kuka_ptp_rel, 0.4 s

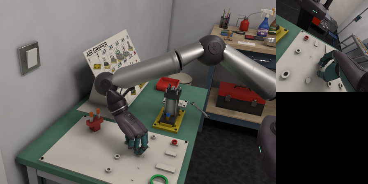R joints -6 66 31 49 -5 99 -137, 554 214 19, 0 0 -100, -97 25 0, 18, tips 15 31 125, 24 64 126, 6 64 126, -10 41 66, -21 39 59. Torso joints 634. Base. Camera 344 881 588, 27 -85 -46, -94 -33 6

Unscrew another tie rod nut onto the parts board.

PTP_REL {A1 6.23, A2 -9.25, A3 -1.11, A4 8.26, A5 9.97, A6 -6.40, A7 13.62}
GRIP(6.1)
SET_thumb({thumb_x 0.5, thumb_y 2.5, thumb_z -0.8})
SET_index({index_x 0.0, index_y -0.9, index_z -0.5})
SET_middle({middle_x 0.0, middle_y -1.9, middle_z -0.8})
SET_ring({ring_x 0.1, ring_y -0.2, ring_z -2.5})
SET_little({little_x -0.5, little_y 0.1, little_z -1.5})
